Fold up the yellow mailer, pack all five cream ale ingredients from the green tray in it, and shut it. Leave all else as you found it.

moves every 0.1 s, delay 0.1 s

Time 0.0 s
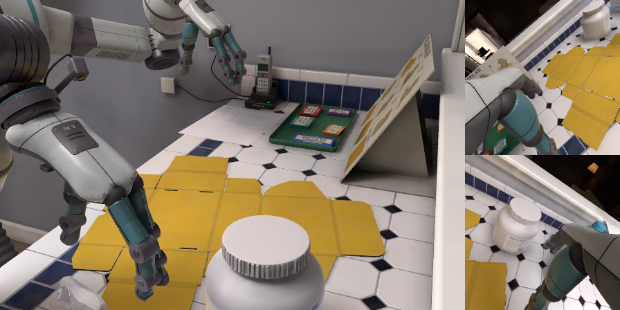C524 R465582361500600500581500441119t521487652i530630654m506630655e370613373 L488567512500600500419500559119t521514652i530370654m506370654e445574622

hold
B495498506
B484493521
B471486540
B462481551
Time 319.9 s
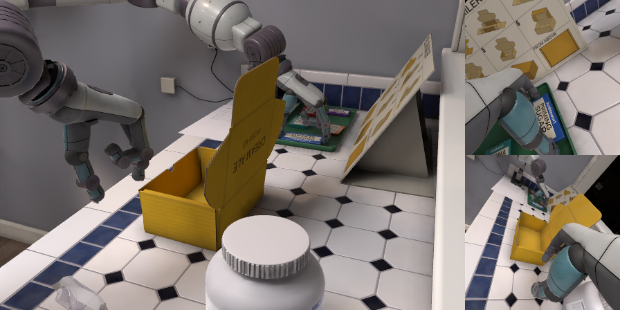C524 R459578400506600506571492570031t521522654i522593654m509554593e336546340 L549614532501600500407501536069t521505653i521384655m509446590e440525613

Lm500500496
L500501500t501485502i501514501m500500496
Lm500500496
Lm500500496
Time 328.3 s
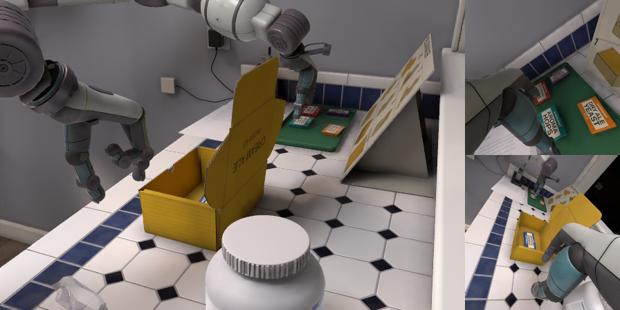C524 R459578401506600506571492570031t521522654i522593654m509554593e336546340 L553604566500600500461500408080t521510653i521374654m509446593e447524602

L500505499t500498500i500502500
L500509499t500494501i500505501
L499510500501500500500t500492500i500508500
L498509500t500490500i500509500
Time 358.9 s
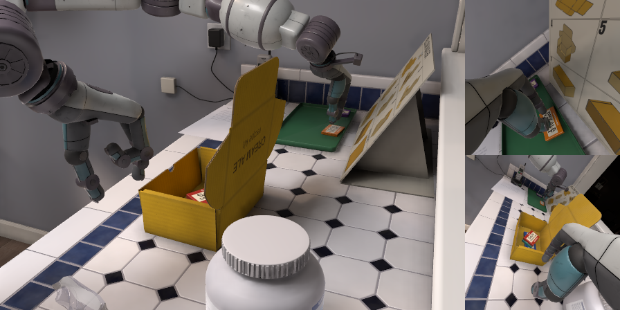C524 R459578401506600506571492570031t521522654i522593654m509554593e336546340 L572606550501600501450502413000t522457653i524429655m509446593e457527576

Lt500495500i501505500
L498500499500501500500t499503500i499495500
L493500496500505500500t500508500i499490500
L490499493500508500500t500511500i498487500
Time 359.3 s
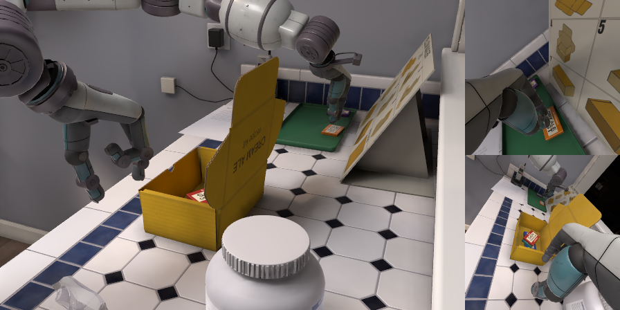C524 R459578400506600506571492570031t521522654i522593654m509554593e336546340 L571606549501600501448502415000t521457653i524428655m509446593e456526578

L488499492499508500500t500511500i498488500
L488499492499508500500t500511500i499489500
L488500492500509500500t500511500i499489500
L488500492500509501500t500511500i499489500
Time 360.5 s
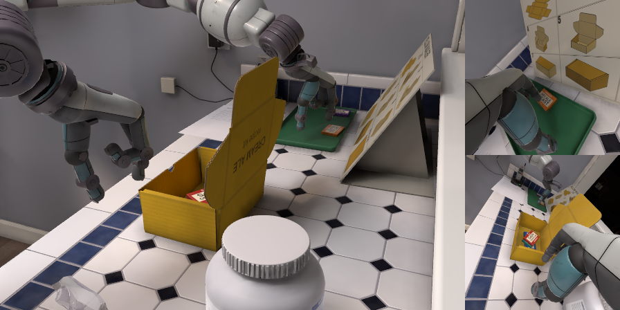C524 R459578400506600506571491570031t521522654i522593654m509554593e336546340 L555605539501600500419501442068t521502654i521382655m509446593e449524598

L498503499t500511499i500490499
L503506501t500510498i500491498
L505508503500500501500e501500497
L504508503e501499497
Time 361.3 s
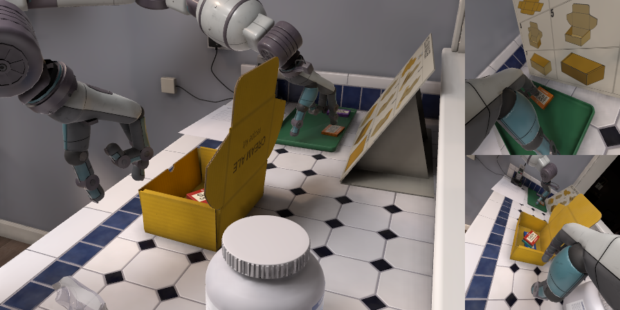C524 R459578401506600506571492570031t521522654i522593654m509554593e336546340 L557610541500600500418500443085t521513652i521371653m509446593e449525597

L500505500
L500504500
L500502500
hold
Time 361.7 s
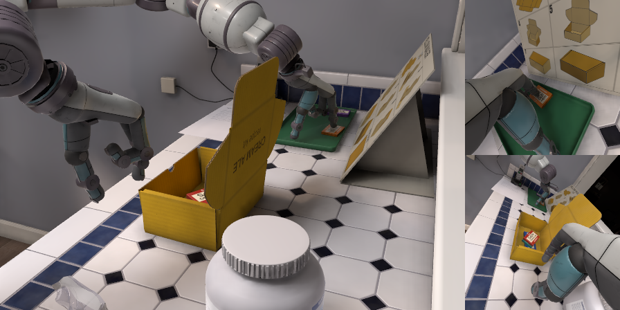C524 R459578401506600506571492570031t521522654i522593654m509554593e336546340 L557612541500600500418500443085t521513652i521371653m509446593e449526597

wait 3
L499499501
hold
L500499501
hold
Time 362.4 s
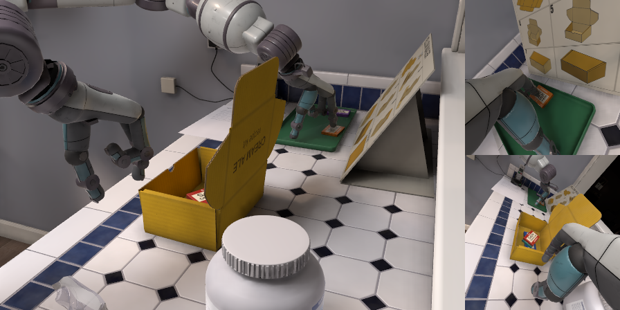C524 R459578401506600506571492570031t521522654i522593654m509554593e336546340 L557611541500600500418500443085t521513652i521371653m509446593e449526598

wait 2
L500501500
L499502500
L497501501
L494500503
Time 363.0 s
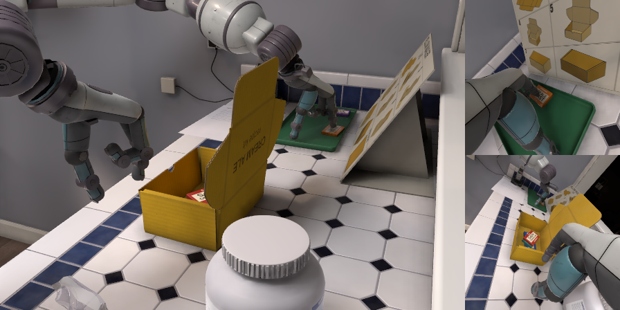C524 R459578400506600506571492570031t521522654i522593654m509554593e336546340 L557612541500600500418500443085t521513652i521371653m509446593e448526598

L493500504
L493500503
L496500502
hold
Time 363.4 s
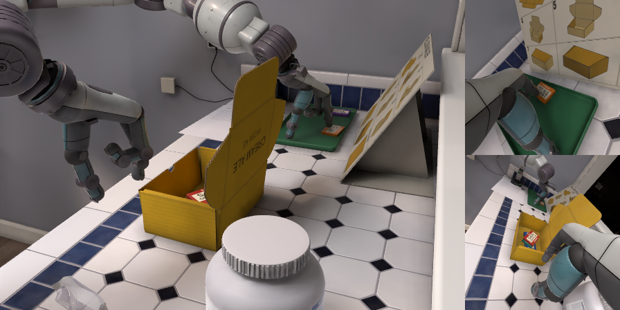C524 R459578401506600506571492570031t521522654i522593654m509554593e336546340 L554612542500600500418500443085t521513652i521371653m509446593e447526601

hold
hold
hold
hold
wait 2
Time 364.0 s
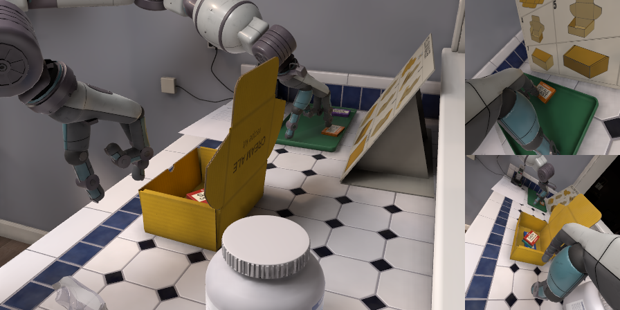C524 R459578401506600506571492570031t521522654i522593654m509554593e336546340 L554612542500600500418500443085t521513652i521371653m509446593e447526601

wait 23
L505498495
L510497491500501500500
L508499492
L503503497
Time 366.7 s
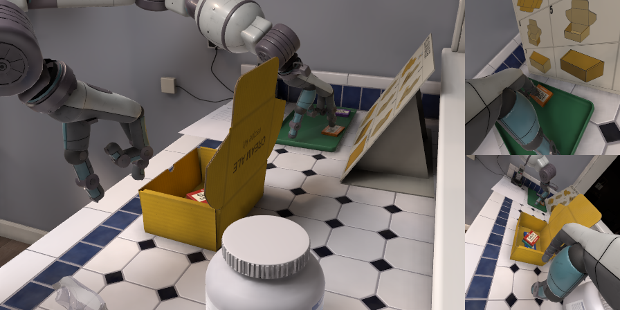C524 R459578400506600506571492570031t521522654i522593654m509554593e336546340 L557611540500600500417500444085t521513652i521371653m509446593e449526597

L500504500
hold
L500501501
hold
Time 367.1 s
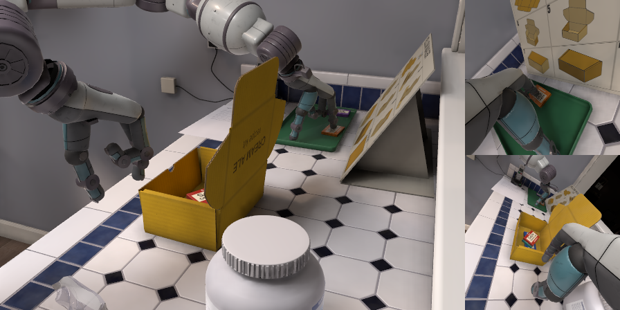C524 R459578401506600506571492570031t521522654i522593654m509554593e336546340 L557612540500600500417500444085t521513652i521371653m509446593e449527597

L500501500
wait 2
L500501500i501500500
hold
L497501501
L494501502e498496505
L493501504
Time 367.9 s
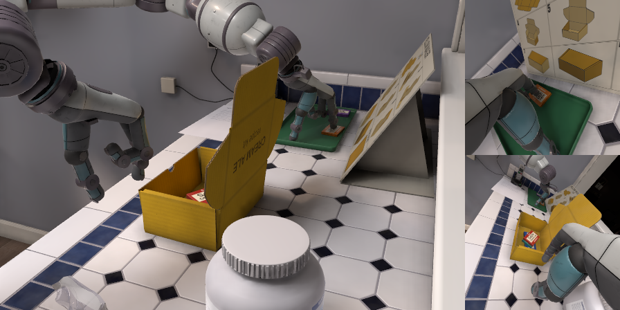C524 R459578400506600506571492570031t521522654i522593654m509554593e336546340 L556612540500600500417500444085t521513652i522370652m509446593e448526598

L493500503
L496500502
Li499502500
hold
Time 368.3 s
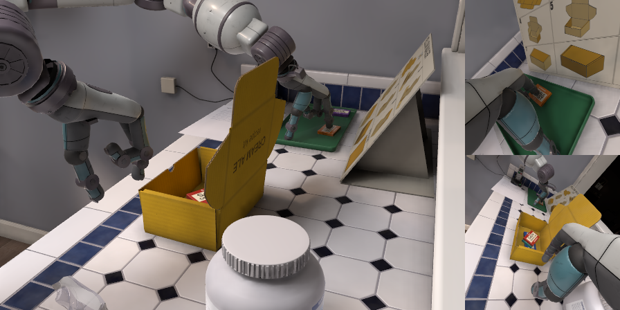C524 R459577401506600506571492570031t521522654i522593654m509554593e336546340 L554612541501600500417501444085t521513652i522370652m509446593e447526600

hold
hold
Li500503501
Li500505502
Li500507502
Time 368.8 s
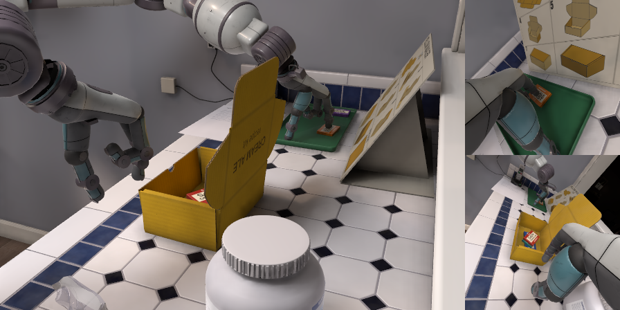C524 R459578401506600506571492570031t521522654i522593654m509554593e336546340 L554612541500600500417500444084t521513652i521373653m509446593e448526600

L497500501i500507502
L493501502i501507502
L491502503i501506502
L490502503i501506501
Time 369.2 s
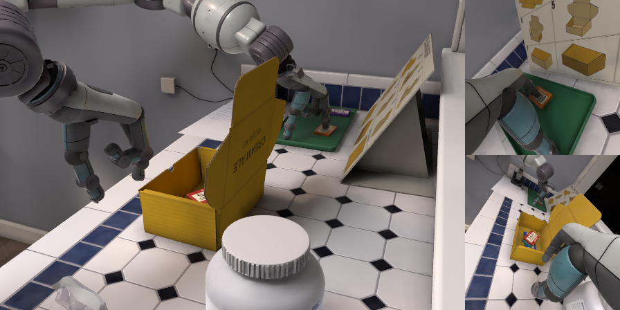C524 R459578400506600506571491570031t521522654i522593654m509554593e336546340 L551612542501600500417501444082t521513652i522377655m509446593e446526602

L490502503i500506501
L490502503
L491503503i499506502
L491503503i499507502
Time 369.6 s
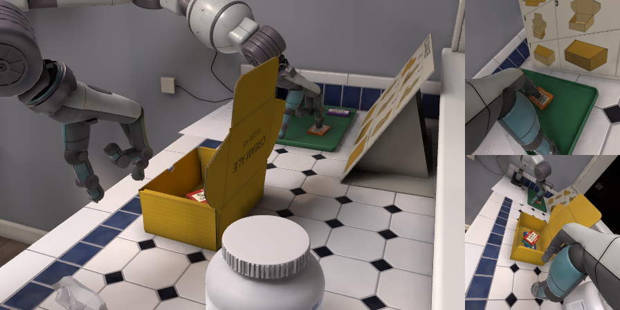C524 R459578400506600506571491570031t521522654i522593654m509554593e336546340 L548612543501600500417501444081t521514652i522380655m509446593e445526606

L494497503i500505501
L498491503i500503500
L510489516i500499499e497494504
L522492533i499489498e496494505
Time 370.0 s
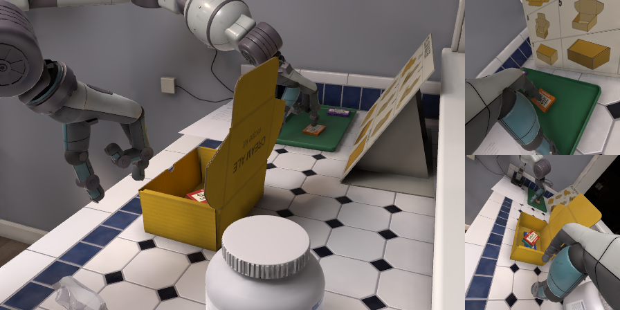C524 R459578400506600506571492570031t521522654i522593654m509554593e336546340 L548609546501600500417501444079t521514652i522384656m509446593e443525608

L529495545i499488497e496498506
L530498548i500491498e498501504
L531498547
L531497545
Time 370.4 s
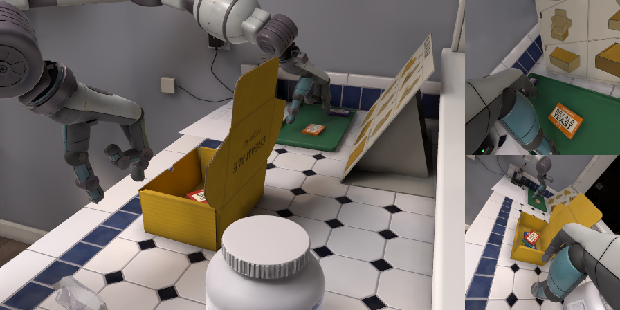C524 R459577401506600506571492570031t521522654i522593654m509554593e336546340 L561607565499600500417499444084t521514652i522374654m509446593e442524609

L524505537
L518511527
L510511514
L504508505
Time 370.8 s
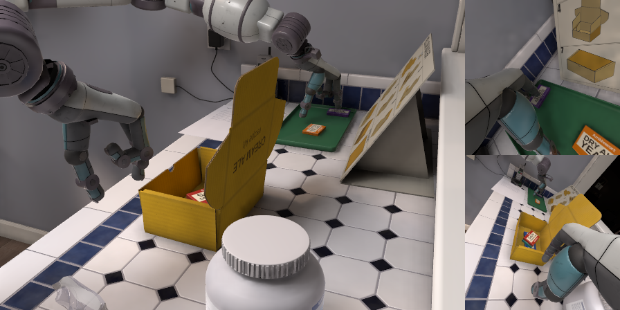C524 R459578401506600506571492570031t521522654i522593654m509554593e336546340 L569611577499600500417499444084t521513652i522373654m509446593e443527607

L500505500
L499503500
L499503500i500498499
Li500498499
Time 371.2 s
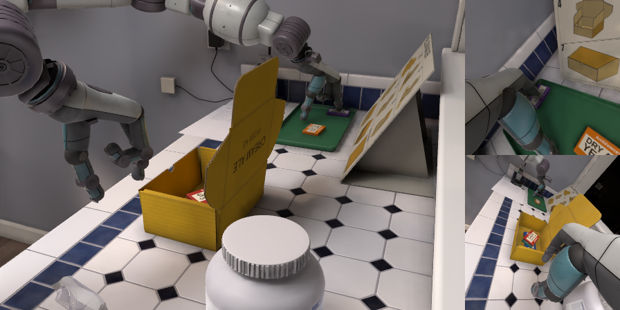C524 R459578400506600506571492570031t521522654i522593654m509554593e336546340 L569612577500600500417500444084t521513652i522373653m509446593e443528607

Li500497499
hold
hold
Li500498499
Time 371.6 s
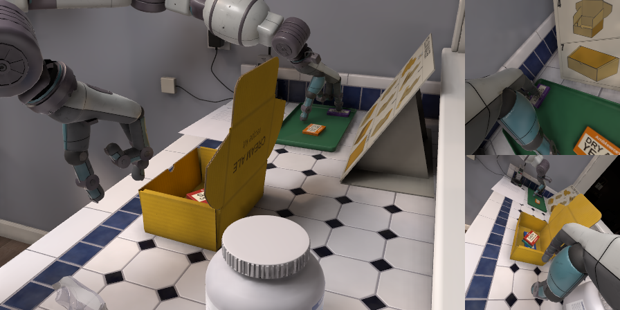C524 R459578400506600506571492570031t521522654i522593654m509554593e336546340 L569612577501600500417501444085t521513652i522370653m509446593e443528607

L500500500
L497500497e499496501
L494500493e500495501
L493500491
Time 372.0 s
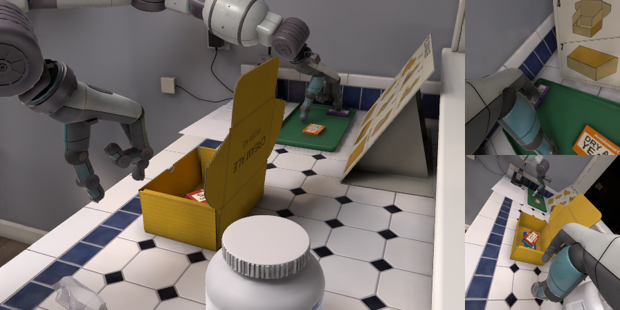C524 R459578401506600506571492570031t521522654i522593654m509554593e336546340 L568612576501600500417501444084t521513652i522372653m509446593e443527608

L492501491
L492501491
L492501491i500496498
L492501492
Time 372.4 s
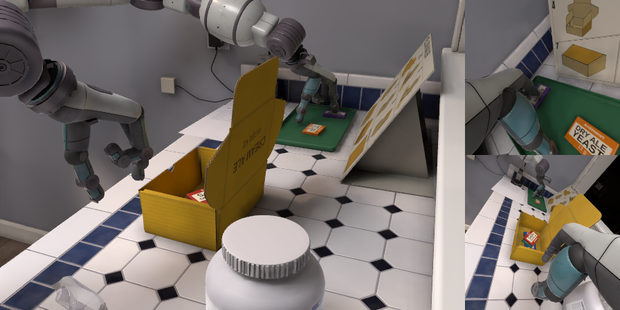C524 R459578401506600506571492570031t521522654i522593654m509554593e336546340 L564612572501600500417501444084t521513652i522372653m509446593e442527609

L492501491
L493501491i500496498
L493499492
L496493496i500495498
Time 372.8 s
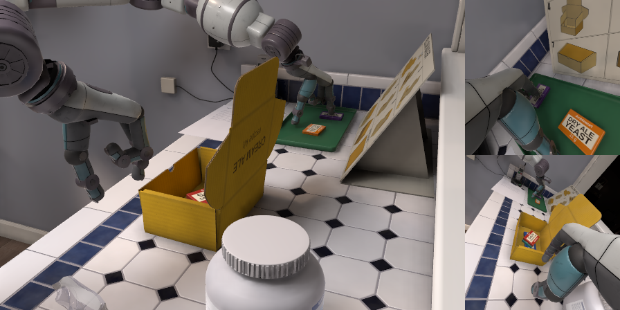C524 R459578400506600506571492570031t521522654i522593654m509554593e336546340 L561612569501600500417501444084t521513652i522372653m509446593e442526610

L500487499500498501500
L509486506499490500500i500497499
L517490512499480500500i500499499e515496476
L521494516500475500500
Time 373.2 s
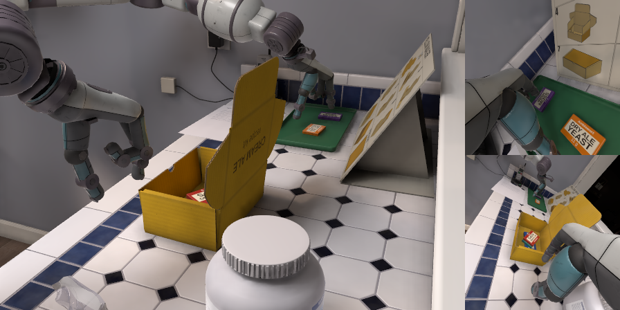C524 R459577401506600506571492570031t521522654i522593654m509554593e336546340 L564607571500600499426500432084t521513652i522372653m509446593e444525606

L523494515501475500500
L523495516501475501500i500496499
L522493515501476500500
L513496509501485500500
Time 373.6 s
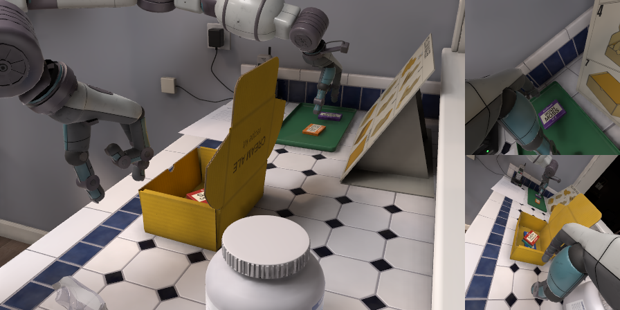C524 R459578400506600506571492570031t521522654i522593654m509554593e336546340 L574604578500600499455499411084t521513652i522373654m509446593e453527589

L504499503
hold
L500499501501500499500
hold
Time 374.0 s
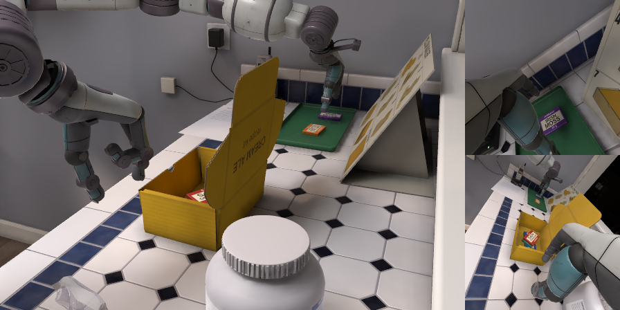C524 R459577401506600506571492570031t521522654i522593654m509554593e336546340 L575604579500600499459500409084t521513652i522372653m509446593e454528585

hold
hold
hold
hold
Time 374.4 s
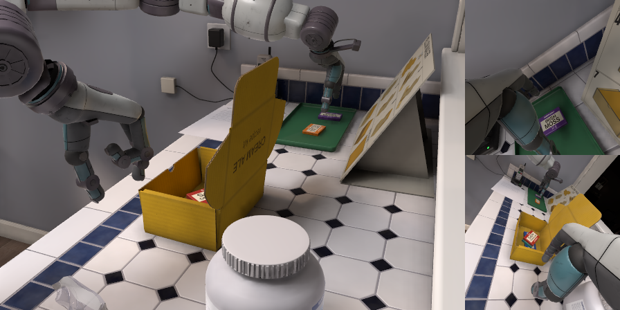C524 R459578400506600506571492570031t521522654i522593654m509554593e336546340 L575604578500600500459500409084t521513652i522372653m509446593e454528585

hold
hold
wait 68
L499503499t500491502i499504501
L499505499500499500500t500487502i499507502
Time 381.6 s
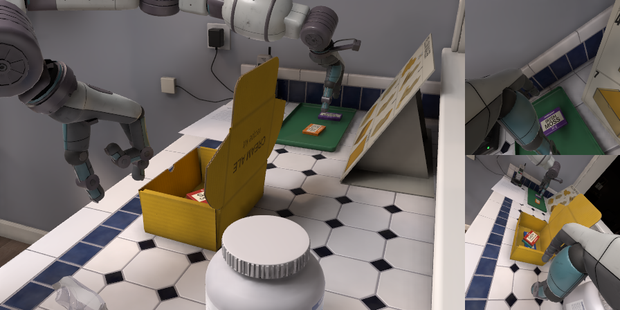C524 R459578401506600506571492570031t521522654i522593654m509554593e336546340 L575604578500600500459500409084t521513652i522372653m509446593e454528585

L500506498t500486501i500509501
L500506498500499500500t500488500i500509500
L499506498t500490500i500508499
L499506498500499500500t500494500
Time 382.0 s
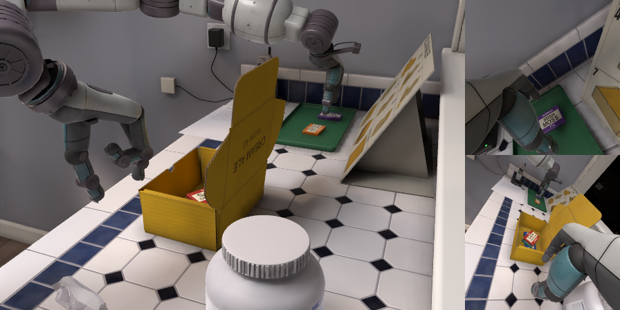C524 R459578400506600506571492570031t521522654i522593654m509554593e336546340 L574607578500600500461500408058t521494653i521388656m509446593e454529585

L499505498t500494500i500504499
L500506498500499500500
L500506498t500497499i500504500
L500506498500499500500i500505500
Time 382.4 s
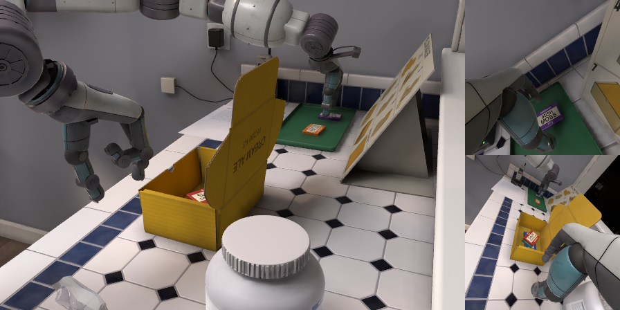C524 R459578401506600506571492570031t521522654i522593654m509554593e336546340 L574609577501600500462500408050t521489653i521391655m509446593e454531583

L500506499
L500507500t500497500
L500508501t501492500i501506500m500500497e501500497
L500508500t500499501i500501500m499500500
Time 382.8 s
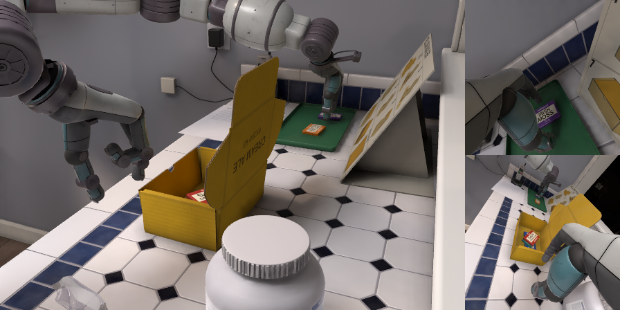C524 R459578400506600506571492570031t521522654i522593654m509554593e336546340 L574612577500600500463500407046t521487653i521396655m509446593e455532582

L500504499t500503500i500500499m500500501
hold
Li500499499
hold
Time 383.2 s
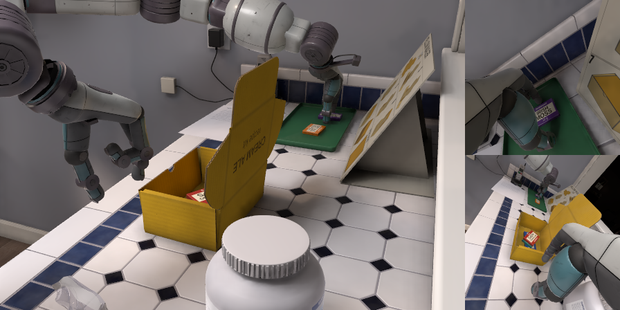C524 R459578401506600506571492570031t521522654i522593654m509554593e336546340 L574613576501600500463500407046t522488653i522397654m509445593e455532582

L500501501t500500499i500501497
L502503505t500496494i500505492
L503505509t500495492i501504492
L503507507i501504492
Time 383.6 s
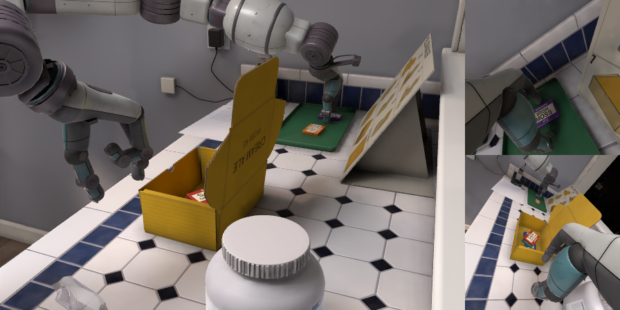C524 R459578400506600506571492570031t521522654i522593654m509554593e336546340 L575614578500600500463500407040t522484647i522402646m509445593e455533581

L501508502t501497494i502504492
L500506499t502494490i502504492
L500506500t503494491i501504494
L501505500t502495493i501504497
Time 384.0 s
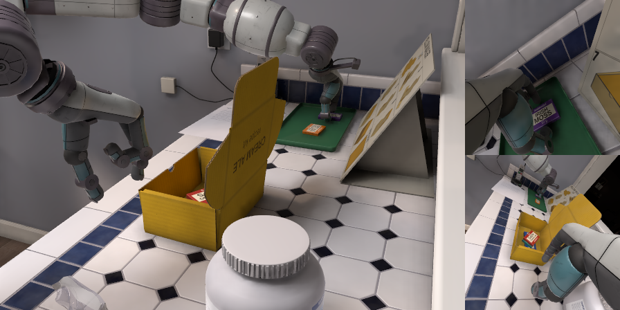C524 R459578400506600506571492570031t521522654i522593654m509554593e336546340 L575617579500600500463500407030t524477636i524408636m509445593e455534580

L501503500t501496497i501504499
Li500504499
L500501500t500498499i501505499
Lt499502502i500501500
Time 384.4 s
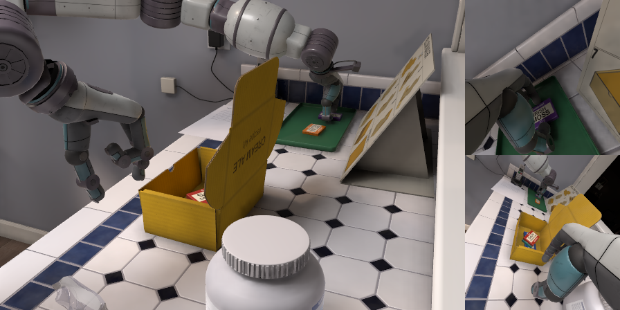C524 R459578401506600506571492570031t521522654i522593654m509554593e336546340 L575618579501600500463500407026t524475634i525412635m509445593e455535580

Lt499500501i500502499m500500498
L500500500t500498501i500503499m500501496
L499499500
L499496500t501494497i501505499m500500496
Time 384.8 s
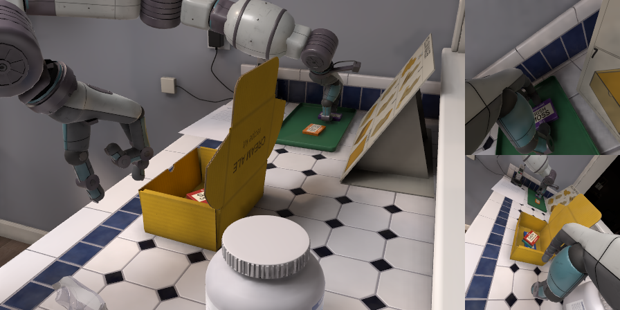C524 R459578400506600506571492570031t521522654i522593654m509554593e336546340 L575618579500600500463500407025t524475635i525413635m509446590e455535580

L500491500m500500496
L500482501m500500496
L500477501m500500496
L500483500i500506499m500500496
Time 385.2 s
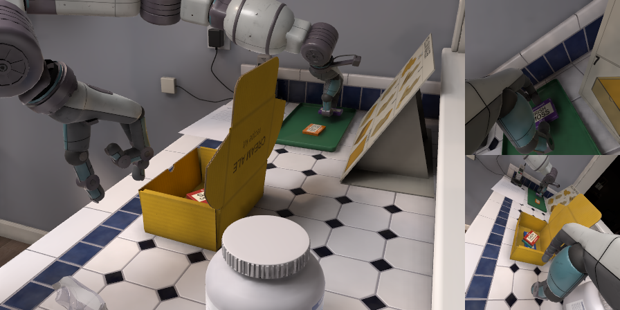C524 R459578401506600506571492570031t521522654i522593654m509554593e336546340 L575611579501600500463500407024t524473633i525412635m509446585e455532582

Lm500500496
hold
Lt500497499i501506498m500499497
L499497498
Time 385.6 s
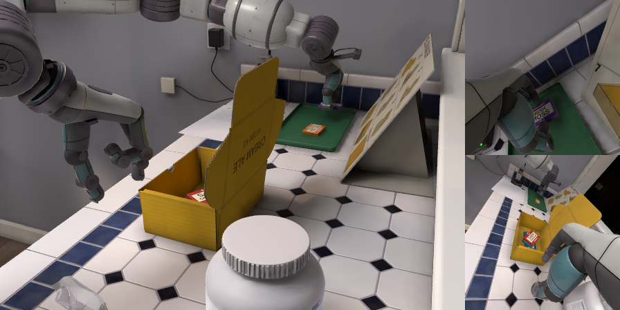C524 R459578400506600506571492570031t521522654i522593654m509554593e336546340 L575610579501600500463500407024t525473633i525412636m509446580e454531583

L492479488500504500500
L484461475500509500500e490473528
L477453466500511500500e488469530
L473459461500511501500e489476524
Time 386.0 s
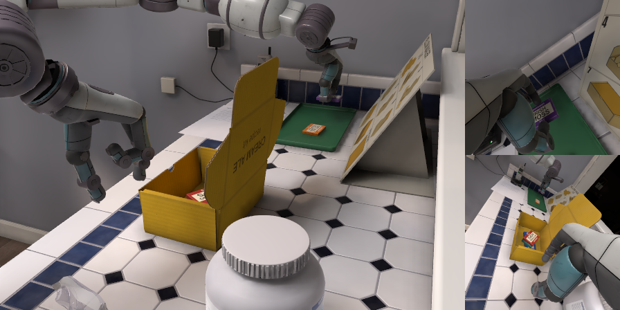C524 R459577401506600506571491570031t521522654i522593654m509554593e336546340 L568595568501600500452501412024t525473634i525412636m509445579e451522592

L470473454500510501500e491484518
L469484448499509501500e494489511
L465494445500509502500e497493505
L464496444500508502500e500493499
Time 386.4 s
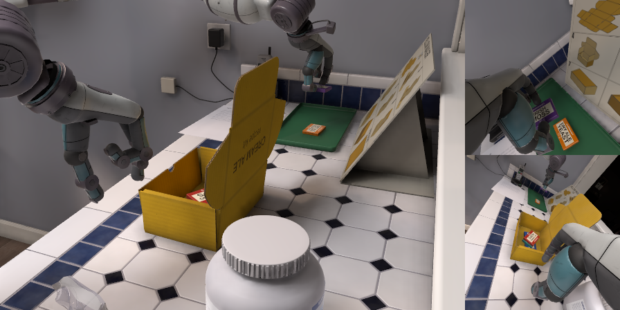C524 R459578400506600506571491570031t521522654i522593654m509554593e336546340 L556588550502600500442501419024t525473634i525412636m509445579e448517598

L462499443500507502500e502497495
L463497442499507501500e503497493
L463498442499507501500e505496489
L462499443500507502500e506497486
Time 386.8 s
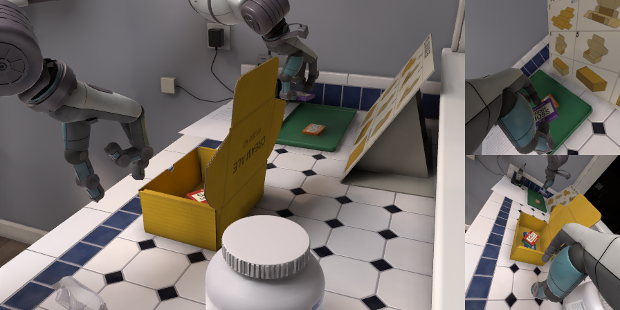C524 R459578401506600506571492570031t521522654i522593654m509554593e336546340 L540587526502600500433501425024t525473634i525412636m509445579e449515595

L462499443500508502500e508498482
L462499443500508501500e509496478
L462501444500507501500e509497477
L464498443499507501500e510495472
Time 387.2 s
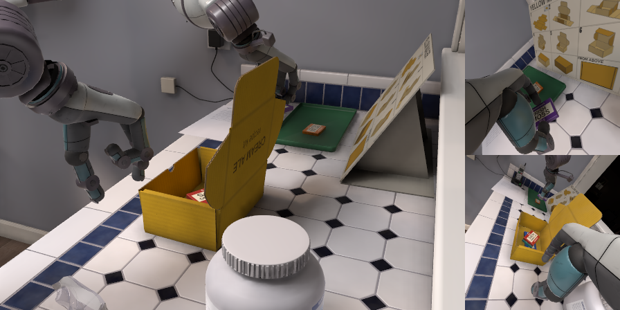C524 R459577401506600506571492570031t521522654i522593654m509554593e336546340 L521587500501600500425501434024t525473634i525412636m509445579e453514587

L464499443500507501500e511498468
L465498443500507501500e510497467
L464498443500507501500e510499464
L464497444500507501500e509497462
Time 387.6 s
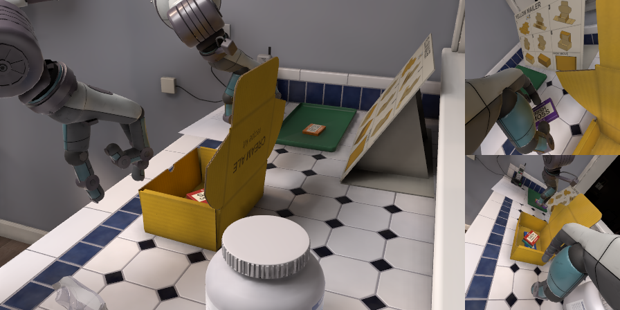C524 R459577400506600506571492570031t521522654i522593654m509554593e336546340 L508586479501600500419501441024t525473634i525412636m509445579e457513573

L463500445500507501500e508499460
L465500445499507500500e507500458
L471513449500506500500e506506458
L479528457500505501500e505514461
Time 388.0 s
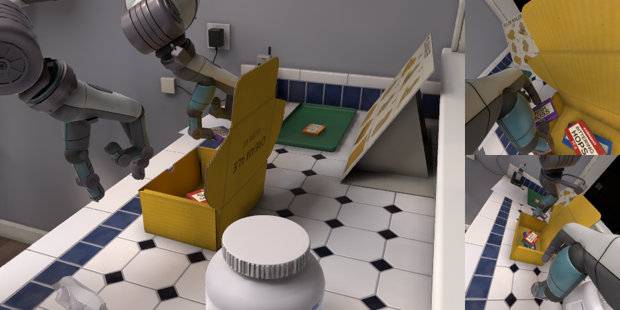C524 R459578401506600506571492570031t521522654i522593654m509554593e336546340 L492589454501600501413501450024t525473634i525412636m509445579e460513555

L490539468e503519469
L497545480e502523477
L500537491e501519488
L500522498
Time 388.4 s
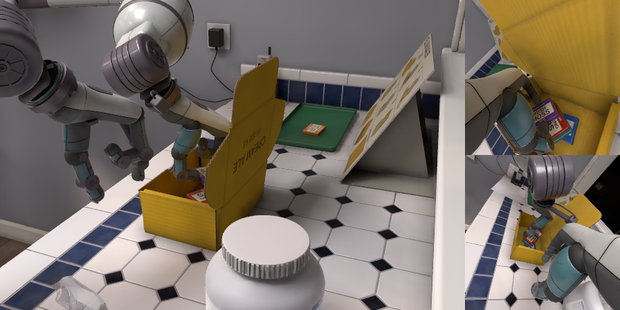C524 R459578400506600506571492570031t521522654i522593654m509554593e336546340 L490604446500600501413500451024t525473634i525412636m509445579e461522544

L500509501
hold
hold
hold
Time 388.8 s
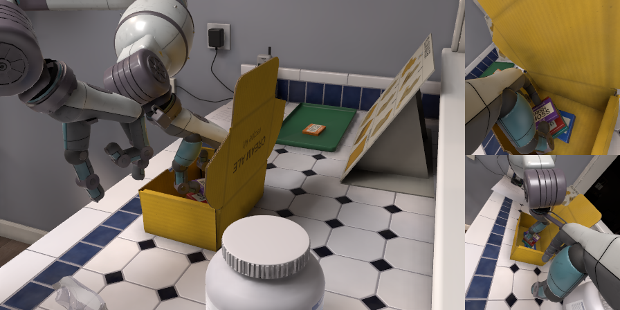C524 R459578401506600506571492570031t521522654i522593654m509554593e336546340 L490606447500600500413500451024t525473634i525412636m509445579e461523544

L500502500t500498499i501505498
L500504500t500499500i500502500
Lt500501500i500499500
L500499500
